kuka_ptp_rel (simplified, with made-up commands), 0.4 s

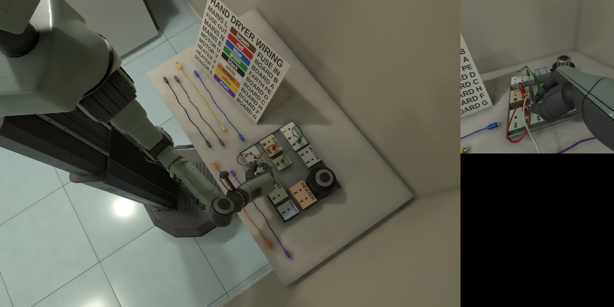R joints 47 -7 113 56 -99 -19, 423 -66 957, 0 69 -72, 100 0 0, 0, tips 20 46 148, 22 70 150, 8 54 75, -14 52 67. Torso joints 750. Base. Camera 396 -329 2045, -7 28 -96, 100 -3 -8

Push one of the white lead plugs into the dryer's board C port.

PTP_REL {A1 -0.08, A2 -0.17, A3 -1.59, A4 -0.22, A5 1.05, A6 -1.42}
SET_thumb({thumb_x -0.6, thumb_y -8.1, thumb_z 4.6})
SET_index({index_x -2.0, index_y 8.0, index_z 5.0})
SET_middle({middle_x 0.0, middle_y 0.0, middle_z -1.1})
